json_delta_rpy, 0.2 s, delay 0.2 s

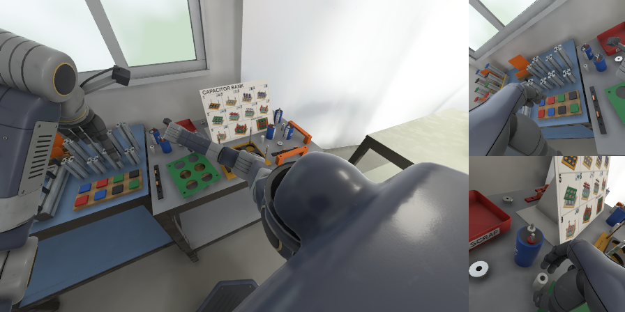R 653 -379 45, 31 0 -95, 0 -100 0, 36, tips 15 21 124, 24 72 125, 7 73 125, -10 40 66, -21 39 60. L 537 -65 327, 0 0 -100, -100 0 0, 96, tips 15 12 123, 21 -106 124, 4 -106 125, -13 -107 122, -28 -104 102. Base. Head -48 45. Camera 90 -62 594, 48 -53 -71, -74 -67 0

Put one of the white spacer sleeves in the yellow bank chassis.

{"right": {"grip": 0.33, "thumb": {"thumb_x": -0.1, "thumb_y": 4.1, "thumb_z": 0.0}, "index": {"index_x": 0.0, "index_y": -4.0, "index_z": 0.0}, "middle": {"middle_x": 0.0, "middle_y": -3.2, "middle_z": -0.2}}}
